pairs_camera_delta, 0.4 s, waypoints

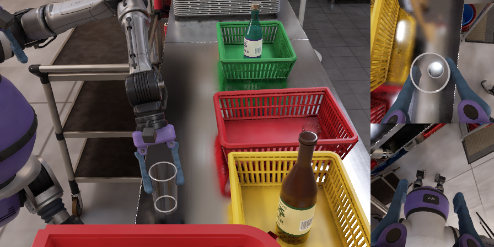R -393 -119 843, 4 81 58, -73 42 -54, 100. L -47 129 895, 21 98 7, -95 21 -24, 54. Camera 699, -4 -81 -58

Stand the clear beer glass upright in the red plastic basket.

R: position x=+0 y=+0 z=+0 | L: position x=+3 y=-52 z=-31 rotation rx=-0.1 ry=-0.3 rz=-0.2 grip=-9
